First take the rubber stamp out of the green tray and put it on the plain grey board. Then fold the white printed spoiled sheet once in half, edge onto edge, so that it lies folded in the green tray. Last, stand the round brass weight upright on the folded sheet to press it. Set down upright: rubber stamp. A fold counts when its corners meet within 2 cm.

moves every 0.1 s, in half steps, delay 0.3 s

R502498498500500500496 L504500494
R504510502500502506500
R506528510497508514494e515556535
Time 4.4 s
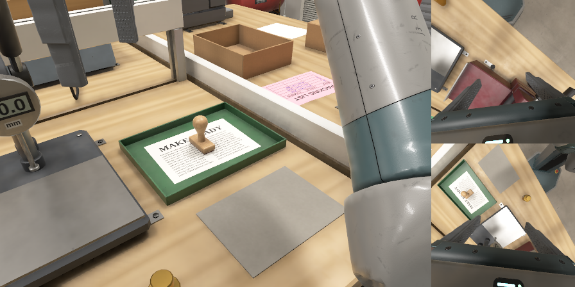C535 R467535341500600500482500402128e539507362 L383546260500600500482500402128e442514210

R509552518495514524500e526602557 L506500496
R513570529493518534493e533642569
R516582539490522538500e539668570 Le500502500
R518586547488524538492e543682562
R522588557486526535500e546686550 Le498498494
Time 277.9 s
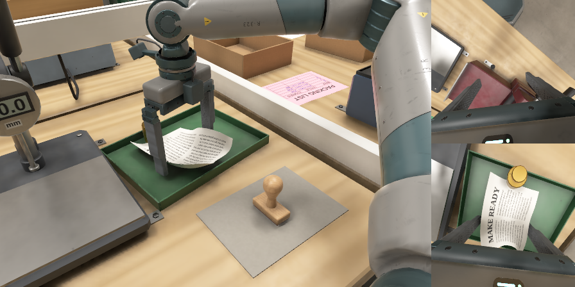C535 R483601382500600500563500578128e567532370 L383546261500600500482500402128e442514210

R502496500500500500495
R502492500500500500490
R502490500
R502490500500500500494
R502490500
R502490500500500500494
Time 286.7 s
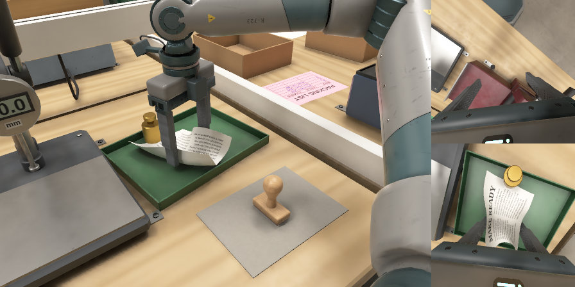C535 R484600383500600500563500578085e569531370 L383546260500600500482500402128e442514210

R502498496
hold
hold
R498498496500500500509
R498500496500500500518
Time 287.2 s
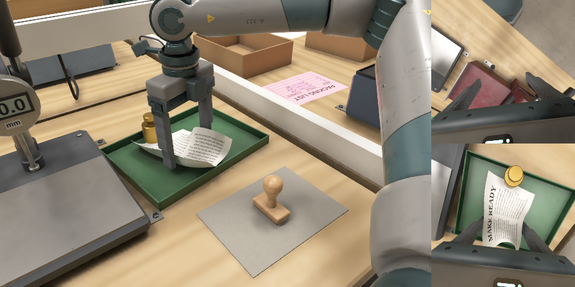C535 R484600383500600500563500578100e568531370 L383546260500600500482500402128e442514210

R496502496
R496502496500500500510
R496500494
R496500494
hold
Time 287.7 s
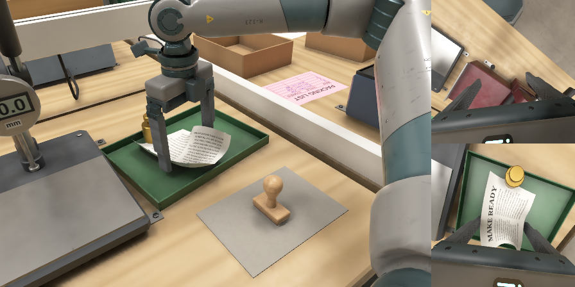C535 R484600383500600500563500578118e568531370 L383546260500600500482500402128e442514210

hold
hold
hold
R498480500
R492464504
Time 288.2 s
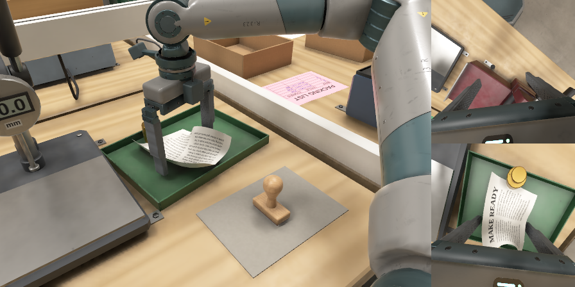C535 R483601382500600500563500578128e567532370 L383546260500600500482500402128e442514210

R488450509
R481446515500500500479
R475454523500504500500
R467464533500506500475
R460478538500508500500
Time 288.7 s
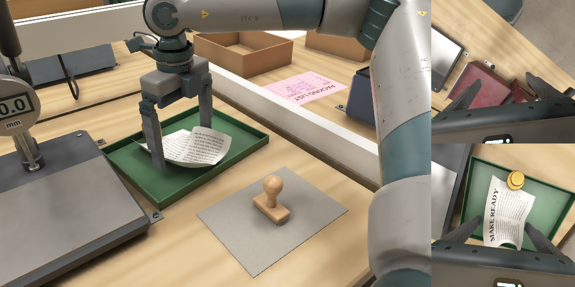C535 R482597383500600500563500578128e566531371 L383546260500600500482500402128e442514210

R456486542502510502483
R454492544502510502500
R454498546502510502495
R454504546502508500500
R456512544502508500496
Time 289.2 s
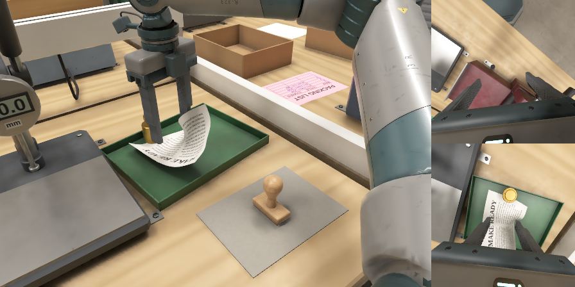C535 R475591389501600500566500575069e558530372 L383546261500600500482500402128e442514210

R458520542502508502500
R464530536500508502500
R475538527
R485540515
R494530506
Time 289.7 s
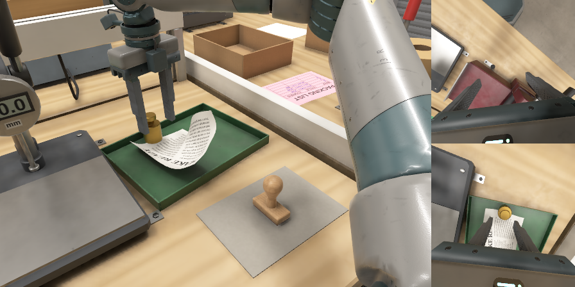C535 R466592398501600500570499571060e547526372 L383546261500600500482500402128e442514210

hold
R500506498
hold
hold
hold
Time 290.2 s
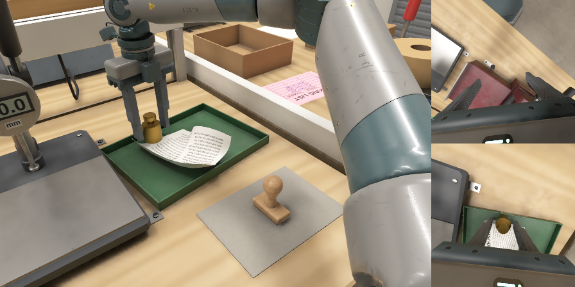C535 R463599402500600500572500570060e543528373 L383546261500600500482500402128e442514210

hold
R504498498502500500466
hold
hold
hold
